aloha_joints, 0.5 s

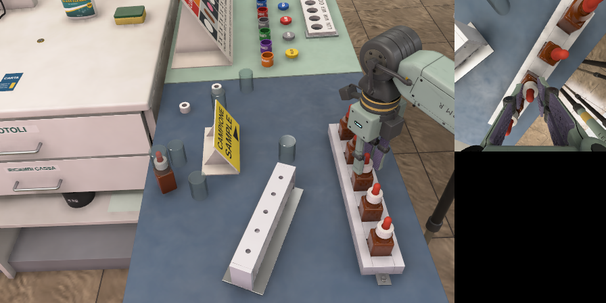R joints -93 103 57 140 55 100 5, 469 79 95, 0 0 -100, -86 -51 0, 25. Torso joints 619. Base. Camera 697 639 715, 5 -70 -71, -100 1 -8
[-1.616, 1.806, 0.988, 2.435, 0.965, 1.743, 0.087, 0.21, 0.619, 0.000, 0.000, 0.000]

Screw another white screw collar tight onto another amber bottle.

[-1.625, 1.823, 0.987, 2.437, 0.959, 1.730, 0.487, 0.19, 0.618, 0.000, 0.000, 0.000]
